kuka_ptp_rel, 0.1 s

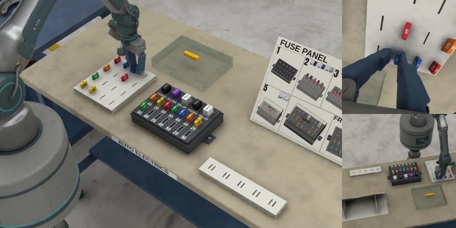R joints 3 53 97 0 31 7, 603 -33 32, -1 0 -100, 18 98 0, 19. Torso joints 305. Base. Camera -552 -984 1221, 59 41 -70, 50 -86 -8

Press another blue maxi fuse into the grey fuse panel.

GRIP(0.0)
